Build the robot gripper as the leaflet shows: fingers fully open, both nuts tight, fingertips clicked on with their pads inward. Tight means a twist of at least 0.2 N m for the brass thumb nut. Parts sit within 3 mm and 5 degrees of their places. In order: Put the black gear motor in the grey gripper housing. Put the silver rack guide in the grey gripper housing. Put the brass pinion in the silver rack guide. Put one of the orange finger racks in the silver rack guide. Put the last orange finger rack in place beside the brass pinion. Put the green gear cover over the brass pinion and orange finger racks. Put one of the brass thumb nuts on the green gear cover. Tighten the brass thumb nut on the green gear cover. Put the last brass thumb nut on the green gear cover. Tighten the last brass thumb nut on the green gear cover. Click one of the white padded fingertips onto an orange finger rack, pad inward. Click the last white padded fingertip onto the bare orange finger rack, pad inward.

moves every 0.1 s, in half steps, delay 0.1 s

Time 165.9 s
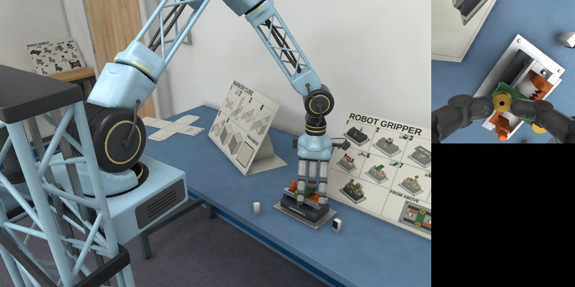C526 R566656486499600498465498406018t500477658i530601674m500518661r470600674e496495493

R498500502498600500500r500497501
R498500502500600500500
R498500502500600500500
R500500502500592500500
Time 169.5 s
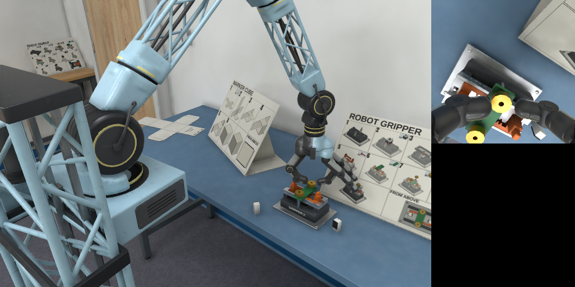C526 R567656486502600500595498470026t500475658i530624657m500524660r470624657e508487471

Rt500501500m500499500
R502498500t500505500m500495500
hold
R500500502m500495500
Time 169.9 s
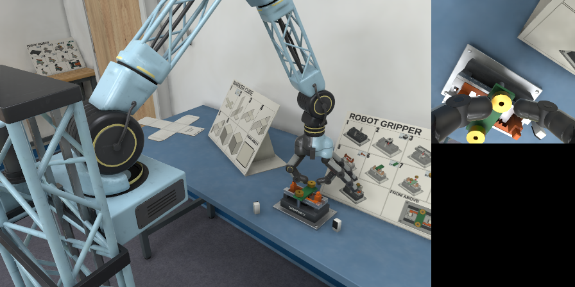C526 R567656486502600500595498470022t500476658i530624657m500521660r470624657e508487471

R500500500500502500500t500499500m500495500
R502500500500504500500t500498500m500495500
R502500500500516500500t500501499i500499501m500497499r500499501
R500500500500532500500t500506497i500495504m500493496r500495505
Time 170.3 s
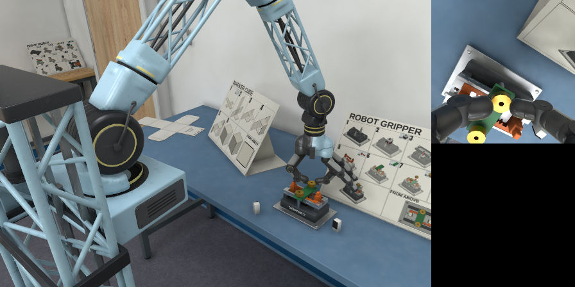C526 R567656486502600500595498468018t500476658i530624657m500517660r470624657e508487471

R498500500500552500500t500510495i500493506m500488493r500493506
R498500498500568500500t500510495i500492506m500487492r500493506
R498500498500584500500t500511495i500492506m500485492r500492506
R498502496498596500500i500492506r500492506
